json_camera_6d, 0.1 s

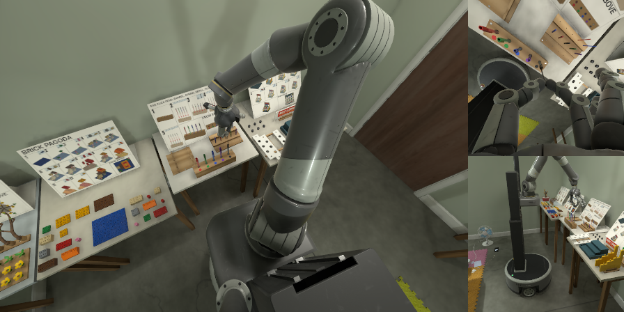R -32 -123 869, 2 40 91, 47 -81 35, 0, tips 0 -13 175, 30 100 174, 0 9 179, -30 111 169. Base. Head -20 58. Camera 1719, 0 -53 -85
{"arm": {"position": [-0.032, -0.123, 0.869], "rotation": [-0.883, -0.423, 0.202, 0.468, -0.811, 0.351], "gripper": 0.000, "thumb": [0.000, -0.013, 0.175], "index": [0.030, 0.100, 0.174], "middle": [0.000, 0.009, 0.179], "ring": [-0.030, 0.111, 0.169]}, "base": [0.000, 0.000, 0.000], "head": [-0.347, 1.013]}

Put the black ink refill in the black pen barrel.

{"arm": {"position": [-0.032, -0.121, 0.872], "rotation": [-0.883, -0.423, 0.202, 0.468, -0.811, 0.351], "gripper": 0.000, "thumb": [0.000, -0.008, 0.174], "index": [0.030, 0.100, 0.174], "middle": [0.000, 0.001, 0.176], "ring": [-0.030, 0.112, 0.168]}, "base": [0.000, 0.000, 0.000], "head": [-0.347, 1.013]}
